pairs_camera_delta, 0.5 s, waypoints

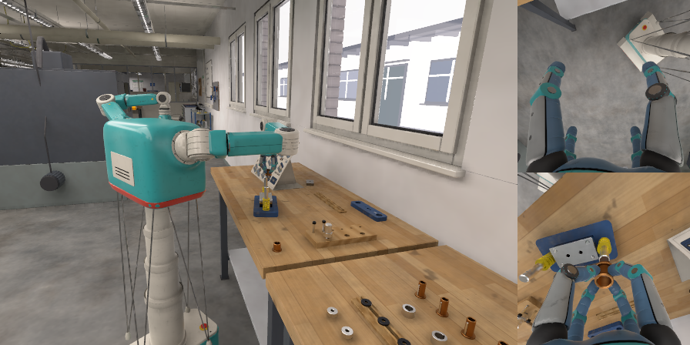R 47 -9 1440, 0 97 25, 87 -12 48, 19, tips 0 -16 122, 17 0 122, 0 17 122, -16 0 123. L -519 -198 1679, -1 97 26, 72 19 -66, 126, tips 0 73 123, 73 0 123, 0 -73 123, -73 0 123. Base. Camera 529, 1 -97 -26

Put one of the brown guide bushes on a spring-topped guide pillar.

R: position x=-10 y=+4 z=+5 rotation rx=-0.1 ry=-0.1 rz=+0.5 grip=-15 thumb thumb_x=+0 thumb_y=+19 thumb_z=-12 index index_x=-27 index_y=+0 index_z=-18 middle middle_x=+0 middle_y=-29 middle_z=-19 ring ring_x=+30 ring_y=+0 ring_z=-20 | L: position x=+0 y=+0 z=+0 | base forward=+0 left=+0 turn_left=+0.0
